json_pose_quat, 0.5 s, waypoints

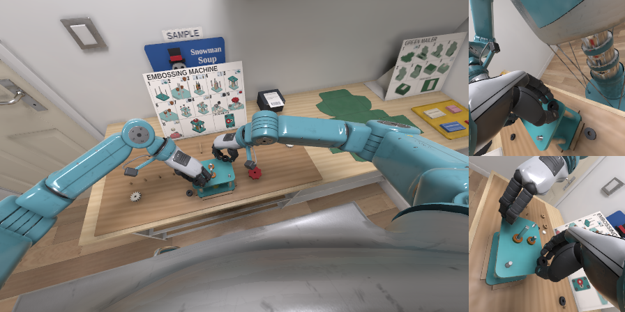R 409 -58 140, 3 3 -100, 62 78 4, 26, tips 16 27 124, 24 67 126, 6 67 126. L 344 55 142, -2 -4 -100, 47 88 -4, 26, tips 15 -26 124, 24 -66 126, 6 -67 125. Base. Camera 112 -17 624, 52 -13 -85, -24 -97 0
{"right": {"position": [0.409, -0.058, 0.140], "rotation": [0.009, 0.328, 0.945, 0.017], "gripper": 0.026, "thumb": [0.016, 0.027, 0.124], "index": [0.024, 0.067, 0.126], "middle": [0.006, 0.067, 0.126]}, "left": {"position": [0.344, 0.055, 0.142], "rotation": [0.006, -0.245, -0.969, 0.022], "gripper": 0.026, "thumb": [0.015, -0.026, 0.124], "index": [0.024, -0.066, 0.126], "middle": [0.006, -0.067, 0.125]}, "base": [0.000, 0.000, 0.000]}

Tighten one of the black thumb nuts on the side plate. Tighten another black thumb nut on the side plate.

{"right": {"position": [0.412, -0.059, 0.144], "rotation": [-0.004, -0.114, 0.993, 0.023], "gripper": 0.031, "thumb": [0.016, 0.025, 0.124], "index": [0.023, 0.070, 0.126], "middle": [0.007, 0.070, 0.125]}, "left": {"position": [0.344, 0.055, 0.144], "rotation": [-0.004, 0.200, -0.979, 0.023], "gripper": 0.031, "thumb": [0.015, -0.024, 0.124], "index": [0.024, -0.070, 0.125], "middle": [0.006, -0.070, 0.125]}}
